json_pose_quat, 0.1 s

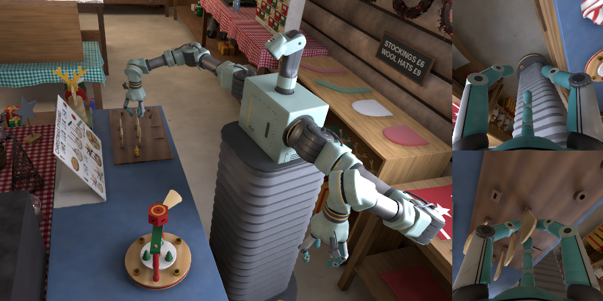R 349 -674 100, 0 0 -100, -98 21 0, 29, tips 0 -22 147, 20 11 146, -20 12 147. L 223 493 310, 1 -1 -100, 99 -11 1, 55, tips 0 36 147, 31 -18 147, -30 -18 147. Base. Camera 798 874 1066, -44 -68 -59, -87 48 10
{"right": {"position": [0.349, -0.674, 0.100], "rotation": [0.001, -0.630, 0.776, 0.001], "gripper": 0.029, "thumb": [0.000, -0.022, 0.147], "index": [0.020, 0.011, 0.146], "middle": [-0.020, 0.012, 0.147]}, "left": {"position": [0.223, 0.493, 0.310], "rotation": [0.007, 0.745, 0.667, 0.001], "gripper": 0.055, "thumb": [0.000, 0.036, 0.147], "index": [0.031, -0.018, 0.147], "middle": [-0.030, -0.018, 0.147]}, "base": [0.000, 0.000, 0.000]}

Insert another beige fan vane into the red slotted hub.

{"right": {"position": [0.348, -0.674, 0.096], "rotation": [0.002, -0.630, 0.776, 0.000], "index": [0.019, 0.012, 0.146]}, "left": {"gripper": 0.054, "thumb": [0.000, 0.036, 0.146], "index": [0.030, -0.018, 0.146], "middle": [-0.030, -0.017, 0.146]}}
